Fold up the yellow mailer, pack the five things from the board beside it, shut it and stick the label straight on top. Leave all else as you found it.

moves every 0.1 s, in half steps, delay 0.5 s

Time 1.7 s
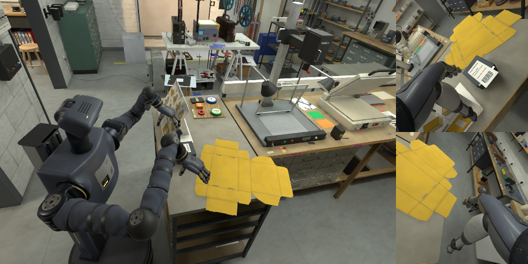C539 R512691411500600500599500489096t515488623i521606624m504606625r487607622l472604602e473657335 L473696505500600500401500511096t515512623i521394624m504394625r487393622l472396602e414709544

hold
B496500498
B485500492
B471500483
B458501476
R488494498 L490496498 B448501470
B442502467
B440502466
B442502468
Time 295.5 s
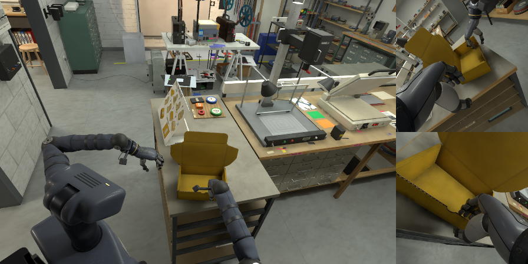C539 R536735416500600500499500600034t515523624i521572625m504573625r487573622l473575609e560694315 L462707432517598503403517485043t515483624i521424625m504424625r487424621l472421610e351679432

L500500498
R500498500 L498500498
hold
hold
hold
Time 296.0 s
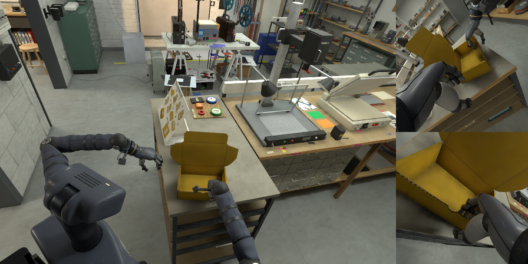C539 R536735416501600500499500600036t515521624i521572625m504572625r487573622l473575609e560694315 L461707432517599503403517485043t515483624i521424625m504424625r487424621l472421610e351679432

hold
Rt500504500i500495500m500496500r500494500l500495500
hold
Rt500504500i500495500m500496500r500494500l500495500
Rt500503500i500495500m500496500r500494500l500495500
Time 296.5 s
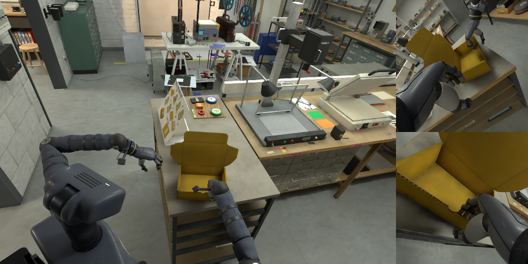C539 R536735416501600500499500600036t515521624i521572625m504572625r487573622l473575609e560694315 L461707432517599503403517485043t515483624i521424625m504424625r487424621l472421610e351679432

Rt500503500i500495500m500496500r500494500l500495500
Rt500503500i500495500m500496500r500494500l500495500
Rt500503500i500495500m500495500r500494500l500496500
Rt500503500i500495500m500496500r500494500l499496500
Rt500504500i500495500m500495500r500494500l499496500
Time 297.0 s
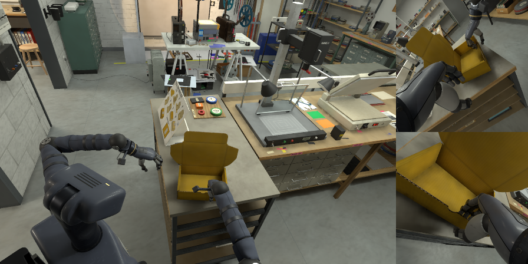C539 R536735416501600500499500600026t515526624i521566625m504567625r487565622l473568609e560694315 L461707432517599503403517485043t515483624i521424625m504424625r487424621l472421610e351679432

Rt500504500i500495500m500495500r500494499l500495500
Rt500504500i500495500m500495500l500495500
Rt500504500i500494500m500495500r500499500l500495500
R500500500t499504500m500495500l500495500
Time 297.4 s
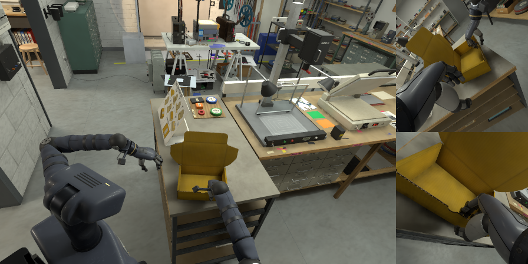C539 R536735416501600500499500600016t515529624i521559625m504562625r487557622l473562609e560694315 L461707432517599503403517485043t515483624i521424625m504424625r487424621l472421610e351679432

Rt499504500m500495500
Rt500504500
Rt501508498i499493498m500499499r501498499l500496500
Rt503524489i498484493m500495496r501496498l500496500
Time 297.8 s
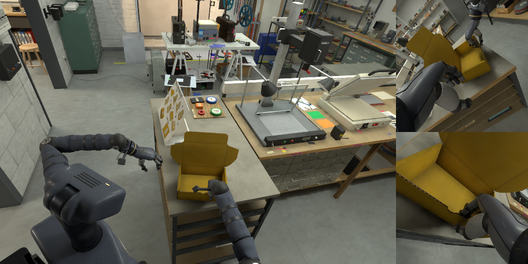C539 R536735416501600500499500600006t516534624i521553626m504556625r487552622l472556609e560694315 L461707432517599503403517485043t515483624i521424625m504424625r487424621l472421610e351679432

Rt505538479i498477488m501490494r501494497
Rt506540475i499474486m501489494l501498499
Rt507540476i500474486m501489494l501498499
hold
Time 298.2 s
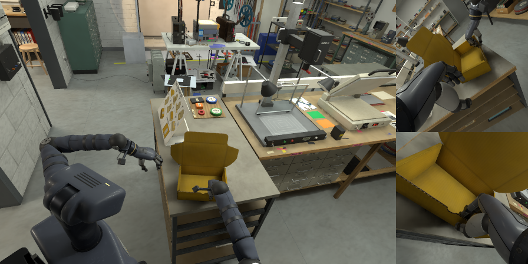C539 R536735416501600500499500600000t515537624i521551626m504552625r488552622l472551609e560694315 L461707432517599503403517485043t515483624i521424625m504424625r487424621l472421610e351679432

hold
R502500500500506500500
R504500498500512500500
R506500498500516500500
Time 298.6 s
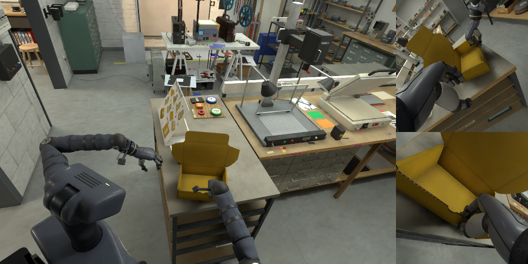C539 R536735416501600500499500600000t516539623i521551626m506551624r488550621l473549609e560694315 L461707432517599503403517485043t515483624i521424625m504424625r487424621l472421610e351679432

R508500498500518500500
R510500498500520500500
R510500498498524500500
R508498500500526500500
